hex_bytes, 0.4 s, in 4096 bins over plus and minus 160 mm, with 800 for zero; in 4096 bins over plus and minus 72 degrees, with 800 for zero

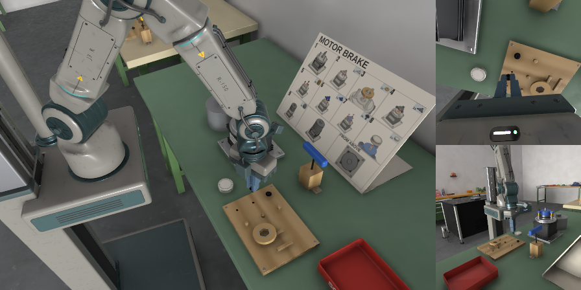R 38 661 522, 0 100 1, 74 1 -68, 8. Base. Camera 737, -6 70 72, 100 8 0

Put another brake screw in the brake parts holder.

7A586B94F80E7FDA05FFF800800800
